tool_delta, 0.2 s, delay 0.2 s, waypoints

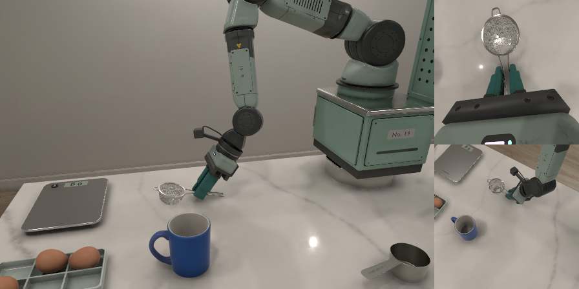R -49 439 751, -56 82 -13, -22 0 98, 17. Camera 461, 0 38 93, 100 1 0

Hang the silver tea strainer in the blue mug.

R519495473500500499483
